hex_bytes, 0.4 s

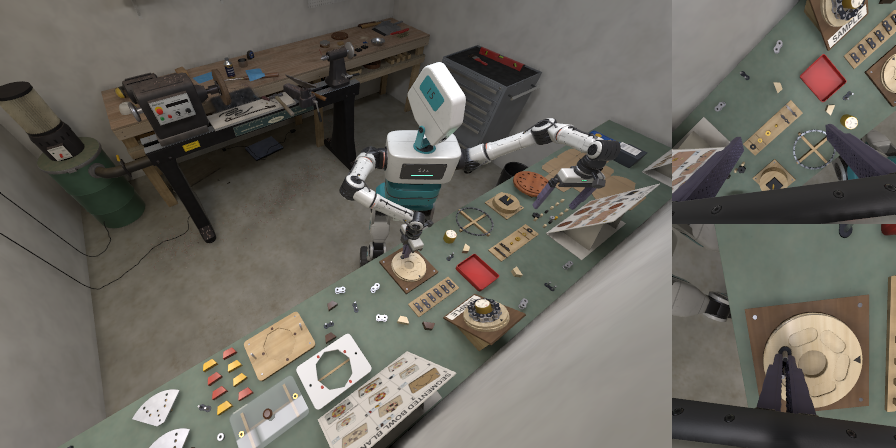R 324 1182 731, 0 100 0, 31 0 -95, 7. L 833 833 733, 0 100 0, -100 0 3, 128. Base. Camera 2095, -1 79 61, 100 1 0

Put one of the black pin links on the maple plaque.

7FE803823800800800CCC800800800800800800000800800800
